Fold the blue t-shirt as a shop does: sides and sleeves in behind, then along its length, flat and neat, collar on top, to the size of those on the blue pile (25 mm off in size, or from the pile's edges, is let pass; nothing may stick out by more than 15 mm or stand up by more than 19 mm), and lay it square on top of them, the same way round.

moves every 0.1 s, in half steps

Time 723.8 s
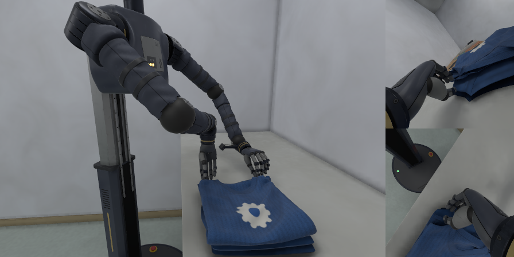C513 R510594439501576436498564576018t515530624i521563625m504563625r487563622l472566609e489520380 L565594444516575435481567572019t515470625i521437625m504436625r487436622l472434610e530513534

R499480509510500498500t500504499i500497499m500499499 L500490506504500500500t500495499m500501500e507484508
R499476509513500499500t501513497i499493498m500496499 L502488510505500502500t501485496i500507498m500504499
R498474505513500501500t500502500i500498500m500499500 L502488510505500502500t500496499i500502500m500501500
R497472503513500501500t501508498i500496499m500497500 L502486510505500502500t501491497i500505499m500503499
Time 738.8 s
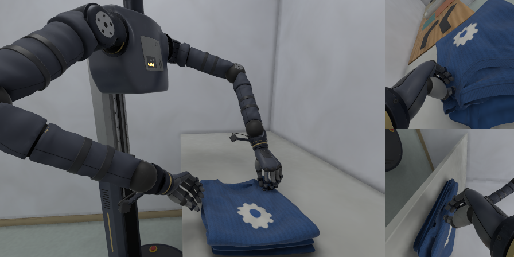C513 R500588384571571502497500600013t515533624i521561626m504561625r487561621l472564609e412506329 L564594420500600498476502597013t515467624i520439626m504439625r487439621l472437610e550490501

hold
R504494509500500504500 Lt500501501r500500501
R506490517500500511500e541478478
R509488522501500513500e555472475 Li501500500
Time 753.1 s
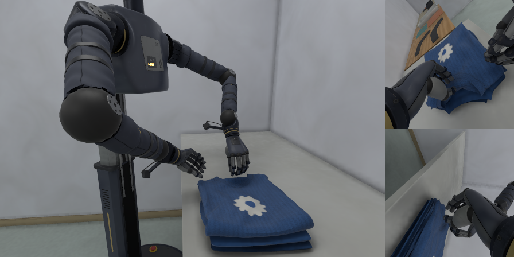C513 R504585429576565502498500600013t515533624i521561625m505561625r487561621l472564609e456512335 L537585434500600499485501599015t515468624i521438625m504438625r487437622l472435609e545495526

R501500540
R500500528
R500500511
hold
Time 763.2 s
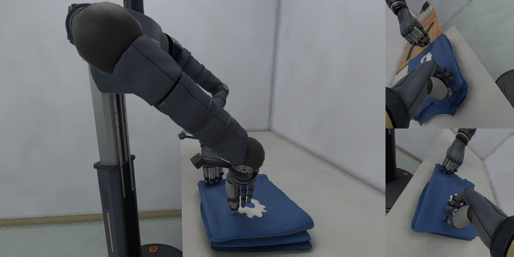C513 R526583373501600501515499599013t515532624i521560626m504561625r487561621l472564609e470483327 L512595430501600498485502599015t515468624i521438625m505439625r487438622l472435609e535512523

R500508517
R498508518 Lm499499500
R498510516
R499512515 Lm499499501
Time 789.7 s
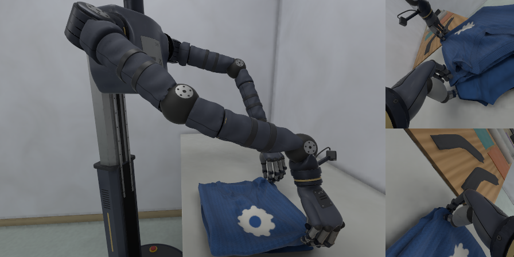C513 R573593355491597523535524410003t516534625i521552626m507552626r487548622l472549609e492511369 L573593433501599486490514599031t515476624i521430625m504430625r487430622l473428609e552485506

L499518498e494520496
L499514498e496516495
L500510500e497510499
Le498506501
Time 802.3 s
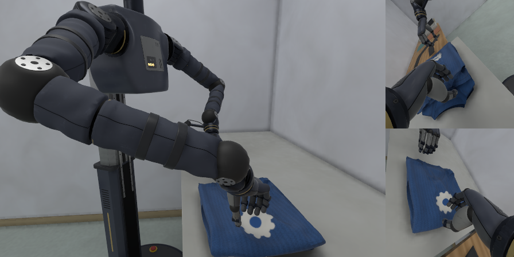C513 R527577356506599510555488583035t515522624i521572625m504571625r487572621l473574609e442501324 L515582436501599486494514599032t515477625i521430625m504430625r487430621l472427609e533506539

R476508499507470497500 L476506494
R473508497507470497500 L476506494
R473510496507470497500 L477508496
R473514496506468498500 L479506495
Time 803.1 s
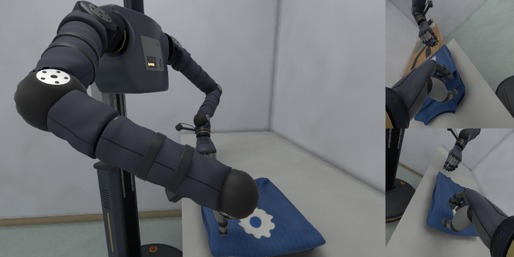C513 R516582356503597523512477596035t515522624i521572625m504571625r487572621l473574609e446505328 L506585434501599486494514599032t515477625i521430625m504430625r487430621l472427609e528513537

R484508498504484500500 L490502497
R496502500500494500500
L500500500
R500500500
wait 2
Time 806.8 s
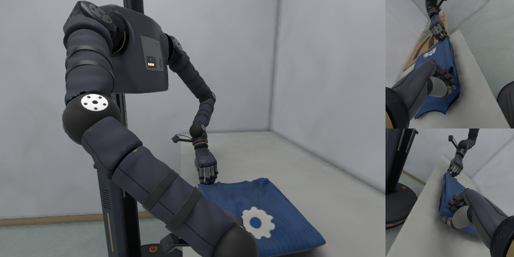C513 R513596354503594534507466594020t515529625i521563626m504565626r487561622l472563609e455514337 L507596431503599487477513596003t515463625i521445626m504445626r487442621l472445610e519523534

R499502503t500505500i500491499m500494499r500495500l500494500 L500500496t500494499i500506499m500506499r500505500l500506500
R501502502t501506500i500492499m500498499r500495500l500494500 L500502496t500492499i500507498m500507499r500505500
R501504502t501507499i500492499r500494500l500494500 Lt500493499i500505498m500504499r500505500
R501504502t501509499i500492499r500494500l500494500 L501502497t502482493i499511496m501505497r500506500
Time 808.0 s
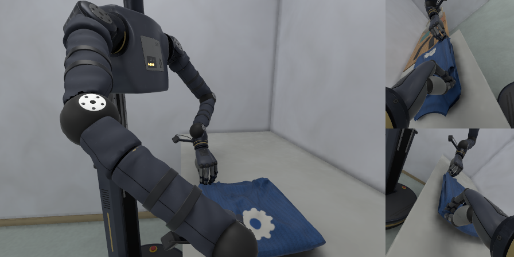C513 R513596355503594534507466594003t514537624i522554626m505555624r488552622l473552610e454514337 L508596430503599487477513596000t515454623i522449626m507452625r487453621l472451610e520523533

Rm500493497l500499500
Rm500493497
hold
R500502500l500499500 L501498502
R500500500 L500496506
R499500498 L499494509
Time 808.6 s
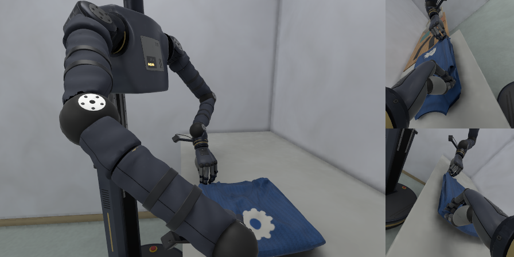C513 R513595355503594534507466594002t514537624i521554626m504555623r488551621l473551610e454514337 L508595431503599487477513596000t515453623i522449626m507452625r487453621l472451610e520523534

R499498496 L499494509
R499498496 L500496511
R500498496 L501498513
R500498494 L499500513
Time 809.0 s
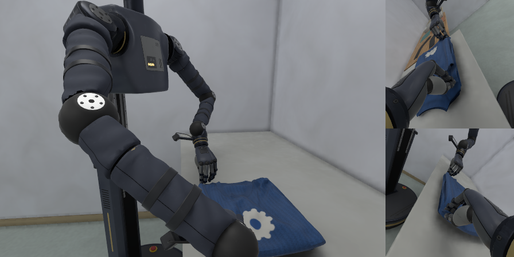C513 R513595354503594534507466594002t514537624i521554626m504555623r488551621l473550610e454514336 L508595433503599487477513596000t515453623i522449626m507452625r487453621l472451610e519522536

R500498494 L498500511
R500500494 L499500513
R500500494 L499500513t501492497i498507497m497501499r500496500l500497500
R500500496 L498500511t500495498i499505498m497499500
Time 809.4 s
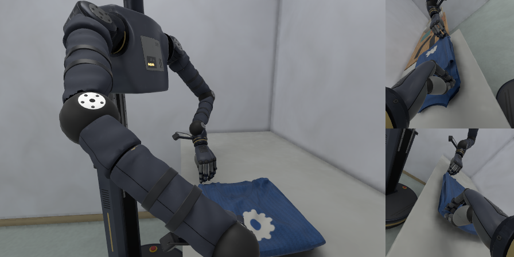C513 R513595353503594534507466594002t514537624i521554626m504555623r488551621l473550610e455514336 L507595436503599487477513596000t515454623i522448626m506452625r487452621l472450610e519521539

R500500496 L497500508i499505498m497499500
R501500497 L498500505t500497498i500505498
L501500502t500502499i500502499m499499500
hold
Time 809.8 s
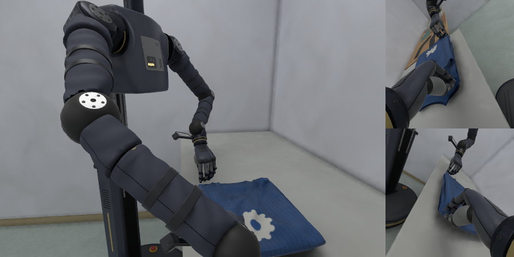C513 R513595352503594534507466594002t514537624i521554626m504555624r488551621l473550610e455514336 L507595437503599487477513596000t514455623i522448626m503451625r487449621l472448610e518521540

Lt500500499i500502499
hold
L500498500t500501500i500501500m499497501r500499500l500498500
L499492498t500510501i500493501m499490501r500491501l500495500
L499488498t500519501i501485501m500484501r500484501l499486500
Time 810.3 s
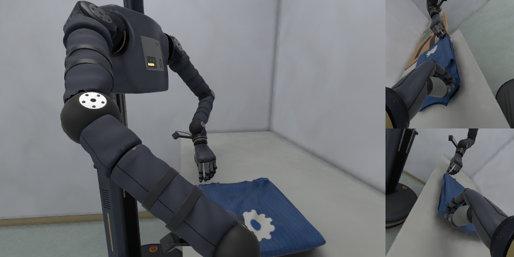C513 R513595352503594534507466594002t514537624i521554626m504555624r488551621l473550610e455514336 L507593437503599487477514596003t514461623i523444626m502443626r487443622l472444610e518520540

L501488497t500519501i500483501m500484500r501487500l501487500
L500490496i499488500m501489500r501491499l500490500e510494494
L499494492t501505501i498495499r500495499l501492499
L501496487502502499500
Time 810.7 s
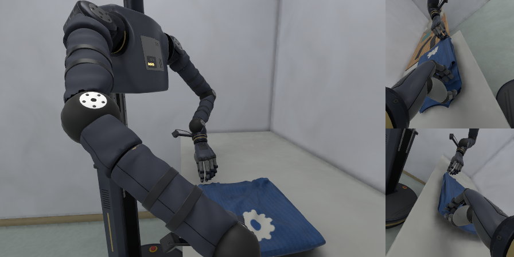C513 R513595352503594534507466594002t514537624i521554626m504555624r488551621l473550610e455513337 L507592435503599487477513596033t514477624i522430626m503430626r488431621l472430609e520520539

L502500482504502500500l500497500
L503502480505502502500
L502502478504504500500t500499500m501501499
L503502480503504501500
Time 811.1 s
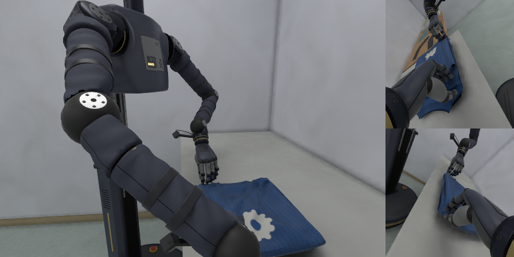C513 R513595352503594534507466594002t514537624i521554626m504555624r488551621l473550610e455513337 L507592431502599490480510597032t515477624i521430626m504430625r487430621l472428609e523520534

L501502487503502501500
L501506491
L500510494
L499512498
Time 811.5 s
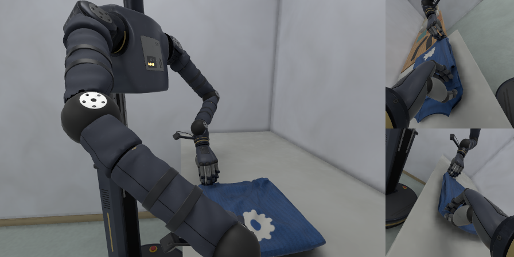C513 R513595352503594534507466594002t514537624i521554626m504555624r488551621l473550610e455513337 L508594429502600491480509598031t515476624i521430626m504431625r487430621l472428609e524521530

L499514498
L499514498
L500514500
L500510500
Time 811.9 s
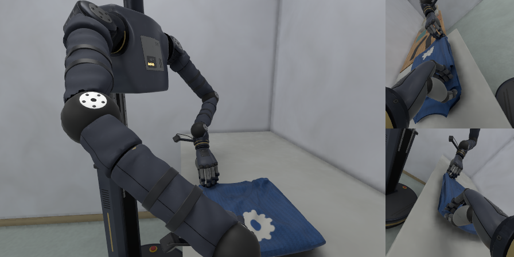C513 R513595352503594534507466594002t514537624i521554626m504555624r488551621l473550610e455513337 L508596429502600491480509598031t515476624i521430626m504431625r487430621l472428609e523522530

hold
hold
hold
L502504499t500497500i500506499m500503500r500503500l500504500
L501504497t500496500m500504500r500504500l500505500
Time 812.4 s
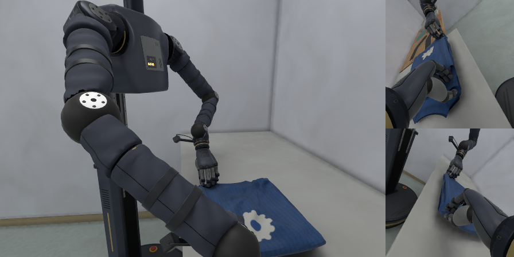C513 R513595352503594534507466594002t514537624i521554626m504555624r488551621l473550610e455513337 L508596429502600491480509598028t515476624i521433625m504432625r487432621l472430609e523522530

Li500506500m500504500r500504500l500505500
L501502497t500495500i500504500m500504500r500504500l500506500
L503502497t500495500i500504500m500504500r500504500l500506500
Lt500495500i500505500m500504500r500504500l501506500
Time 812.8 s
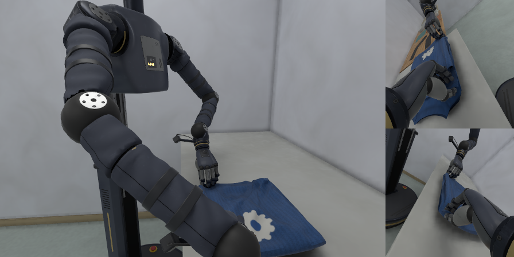C513 R513595352503594534507466594002t514537624i521554626m504555624r488551621l473550610e455513337 L508596428502600491480509598018t515471624i521438625m504437625r487437621l472438609e523522529

L501502497t500495500i500505500m500504500r500504500l501506500
L501502497t500495500i500505500m500504500r500504500l500506500
Lt500495500i500506500m500505500r500504500l500506500
L502502499t500495500i500506500m500505500r500504500l500506500
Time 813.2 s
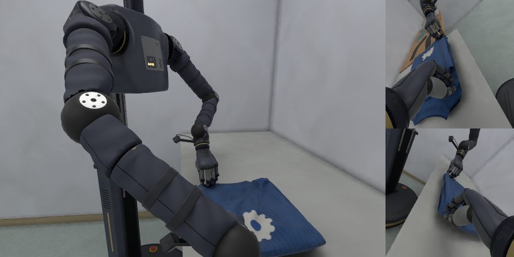C513 R513595352503594534507466594002t514537624i521554626m504555624r488551621l473550610e455513337 L508596428502600491480509598008t515466625i521444626m504442625r487442621l472445610e523523529

Lt500494499i500507499m500505500r500504500l500506500
Lt500494500i500508499m500505500r500505500l500505500
L501504502t500494500m500505500r500505500
Lt500494500i499506499m500505500r500505500
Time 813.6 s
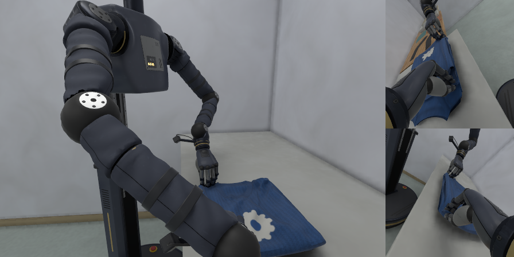C513 R513595352503594534507466594002t514537624i521554626m504555624r488551621l473550610e455513337 L508596427502600491480509598001t514463626i522448626m504446626r487448621l472451610e523523528

Lt500497499i499506498m500506499r500505500
Lt501489497i499507498m500504498r500505500
Lt503474490i498514495m501508496
Lt505461481i497520491m501511494
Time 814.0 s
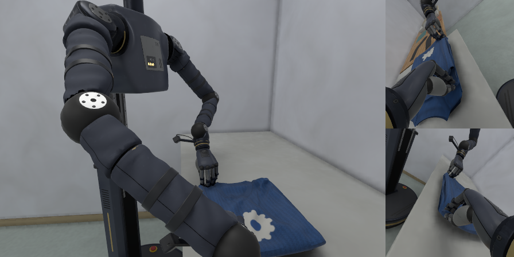C513 R513595352503594534507466594002t514537624i521554626m504555624r488551621l473550610e455513337 L508596427502600491480510598000t514461625i521448626m504448626r487453622l472451610e523523528

Lt506459477i498524488m501512493
hold
L500506504503500501500t506461478i497523489
hold
Lm500512494
hold
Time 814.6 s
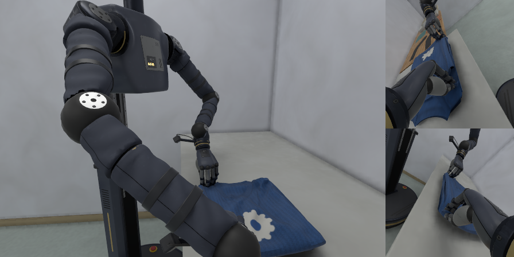C513 R513595352503594534507466594002t514537624i521554626m504555624r488551621l473550610e455513337 L508596427502600491480509598000t514459625i521449626m505447626r487453622l472451610e523522528

hold
L500504504
L499500509
L500498511
L500496511
L498496511
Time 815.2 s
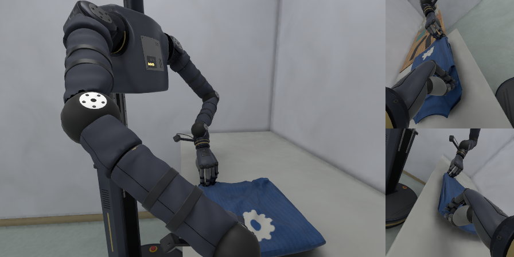C513 R513595352503594534507466594002t514537624i521554626m504555624r488551621l473550610e455513337 L508595429501600492480508598000t514459625i522449626m505447626r487453622l472451610e523522530

L499498513
L499498513
L499498513
L499500513
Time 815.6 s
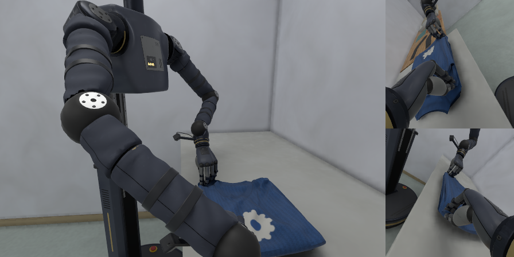C513 R513595352503594534507466594002t514537624i521554626m504555624r488551621l473550610e455513337 L508595431501600492480508598000t514459625i522449626m505447626r487453622l472451610e523521532

L499500513
L498500511
L499500509
L500500506
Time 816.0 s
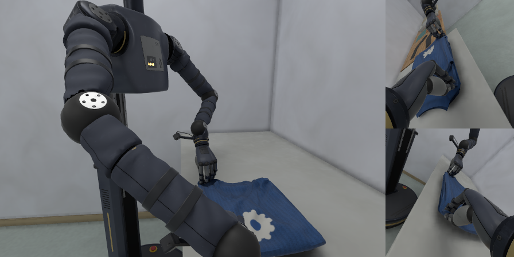C513 R513595352503594534507466594002t514537624i521554626m504555624r488551621l473550610e455513337 L507595433501600491480509598000t514459625i522449626m505447626r487453622l472451610e522520534

L500500504
hold
hold
R500500500498500501500 L498502505
R498500501494500500500 L496504506
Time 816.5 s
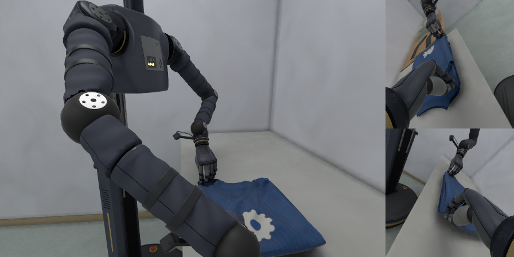C513 R513595352503594534507466594002t514537624i521554626m504555624r488551621l473550610e455513337 L507595434501600491480509598000t514459625i522449626m505447626r487453622l472451610e522520535

R498500501492500501500 L495504508
R496500500494500500500 L495504508
R498500501496500500500 L496502506
hold
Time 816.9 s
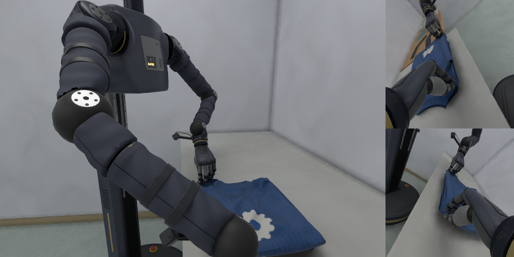C513 R512595352502596529507470595002t514537624i521554626m504555624r488551621l473550610e453513335 L506595435501600491480509598000t514459625i522449626m505447626r487453622l472451610e521520535

hold
hold
R499500496498500501500t506537481r500496498 L498502507t506463479i497523489
R500498494496500500500t504526488i498485493m500499499r500502499l499505500 L499502509t504474487i498514494m500505496r500495501l499495500
R500498494494500500500t502503498i500506500m500509501r500511500l498515501 L497502510t502498497i499496499m499492499r500487501l498485501
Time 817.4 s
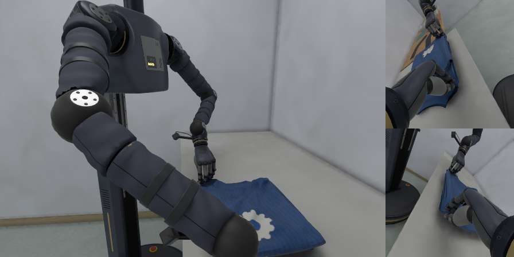C513 R512595352502596528507472596003t513537624i521555626m504555624r487553622l472552610e452512334 L506595435501600491480509598000t514458624i521448626m504447626r487451622l472450610e521520536

R500500494494500500500t501486500i500510498m500514501r500514500l499518500 L498502511t501516500i500485500m500485500r500480500l500480500
R500500494494500500500t502482501i501514499m500514502r500517500l501514500 L500502511t501520501i500484499m500486500r501483499l501484500
R500498496494500500500t501483501i500514499m500509501r500511500l501507499 L501500508t500518501i500487499m500490500l501492499
R501498497494500500500t500494500i500508500l501506499e496488491 L498500505t500507500i500495499m500496500l501496499
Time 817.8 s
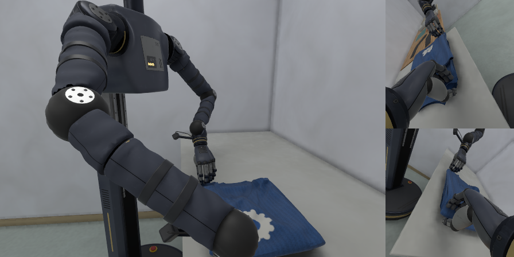C513 R512595350502597524507476597029t515525624i521568625m504570625r487569622l472569610e451511333 L506596437501600492480508598026t515473624i521432626m504432625r488432622l472431610e521520538

R500498496494500500500i500502500m500501500r500501500 L498500505t500501500m500499500r500499500
R500498496496500500500t500501500i500499500m500499500 L498500507
R499498496496500500500t500501500 L498500507e504494505
R499500496494500500500i500499500 L498500507
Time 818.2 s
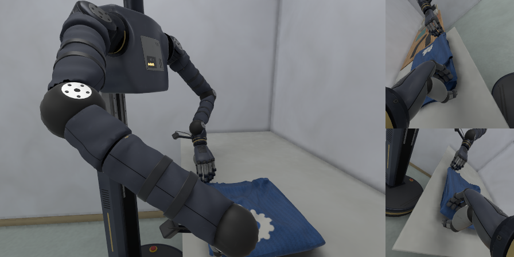C513 R512594349502598520507480598035t515522624i521572625m504571625r487572621l473574609e451509332 L506596439501600492480508598032t515477624i521430625m504430625r488430622l473428609e521519539

R500498496 L498498507
R500490496498500501500 L498490507
R499480498 L500482504
R500472500 L501474502
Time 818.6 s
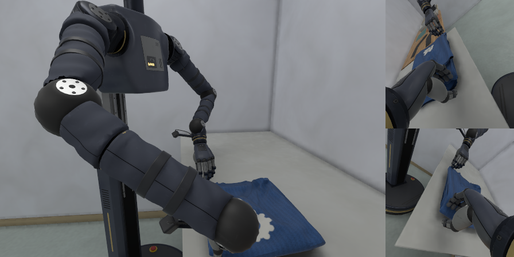C513 R512592348501598517507483598034t515522624i521571625m504571625r487572621l473574609e449508330 L505594440501600492480508598032t515477624i521430625m504430625r488430622l473428609e521518540

R501468502 L499468503
R500470500 L501470504
R498476501 L501476502
R498486501 L500486500
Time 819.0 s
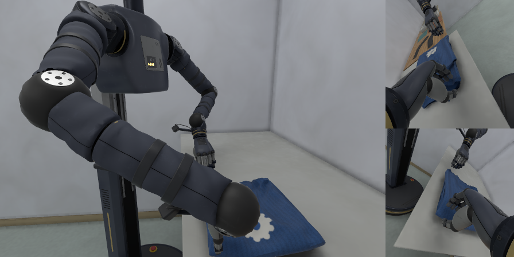C513 R512586348501598517507483598034t515522624i521571625m504571625r487572621l473574609e447505328 L506587441501600492480508598032t515476624i521430625m504430625r488430622l473428609e522515542

hold
L500500500
hold
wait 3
R503500501
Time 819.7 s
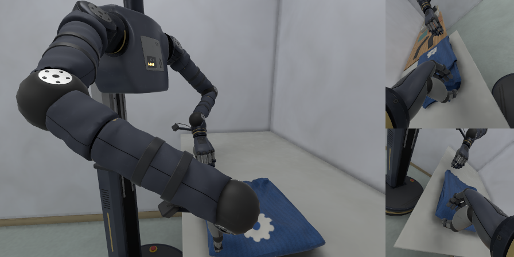C513 R512585348501598517507482598034t515522624i521571625m504571625r487572621l473574609e447505328 L505587441501600492480508598032t515476624i521430625m504430625r488430622l473428609e523515542

hold
R500498500
hold
hold
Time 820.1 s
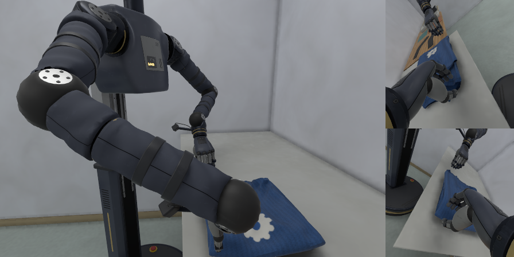C513 R512585348501598517507482598034t515522624i521571625m504571625r487572621l473574609e447505328 L506587441501600492480508598032t515476624i521430625m504430625r488430622l473428609e523515542

R500494511498500501500 L509494501
R499488520496498500500 L518488502
R497484525496496500500 L524484501
R496482529496496500500 L527484503
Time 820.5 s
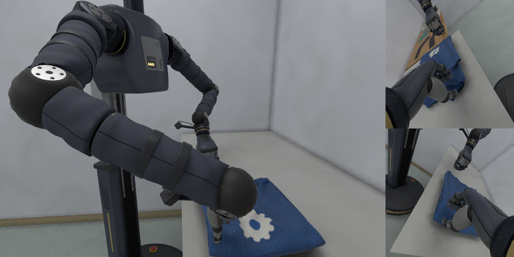C513 R512583352501599515506485599034t515522624i521571625m504571625r487572621l473574609e445503327 L509585441501600492480508598032t515476624i521430625m504430625r488430622l473428609e524513542

R496482534496494500500 L530482501
R495482536496494501500 L532482500
R496486540494494500500e500488494 L537486501
R498490544494494500500e502490495 L541488501500502500500
